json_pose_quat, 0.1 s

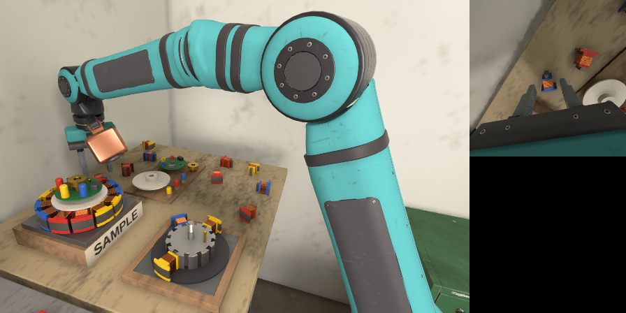R 865 18 50, -1 0 -100, -38 -93 0, 47. Base. Camera 215 364 408, 49 -77 -42, -83 -56 6
{"arm": {"position": [0.865, 0.018, 0.050], "rotation": [0.001, 0.981, -0.192, -0.003], "gripper": 0.047}, "base": [0.000, 0.000, 0.000]}

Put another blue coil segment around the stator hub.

{"arm": {"position": [0.864, 0.018, 0.035], "rotation": [0.001, 0.981, -0.196, -0.003]}}
